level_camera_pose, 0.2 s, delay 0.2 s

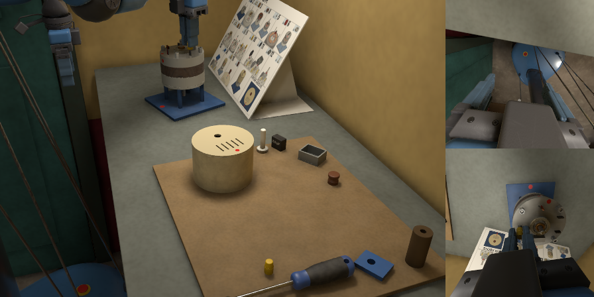R -89 360 1153, 0 100 0, -70 0 72, 14. L -404 429 1102, 0 100 0, 28 0 -96, 94. Base. Camera 1406, 0 51 86, 100 1 0
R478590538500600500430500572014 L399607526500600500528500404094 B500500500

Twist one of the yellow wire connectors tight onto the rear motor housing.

R478590538500600499446500584007
